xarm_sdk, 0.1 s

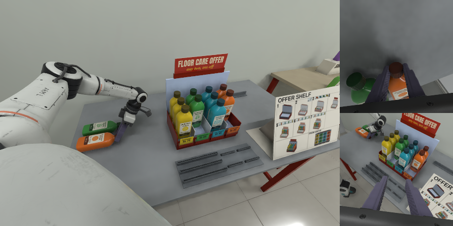R 573 -176 415, 7 74 -67, 99 -10 0, 44. L 331 530 29, -56 22 -80, -61 -76 23, 32. Base. Head 36 42. Camera 138 49 593, 60 44 -67, 59 -81 0
right.set_servo_cartesian([573.1, -175.6, 414.7, -179.8, -47.8, 83.9])
right.set_gripper_position(295)
left.set_servo_cartesian([330.6, 529.7, 28.7, 164.3, 33.8, -48.0])
left.set_gripper_position(215)
base.move(0.0, 0.0, 0.0)
head.move(36.0, 42.0)

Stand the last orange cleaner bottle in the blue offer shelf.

right.set_servo_cartesian([572.9, -175.4, 414.9, -179.8, -47.8, 83.9])
left.set_servo_cartesian([329.9, 529.7, 36.7, 164.6, 31.4, -47.8])
left.set_gripper_position(149)
base.move(0.2, 0.0, 0.0)
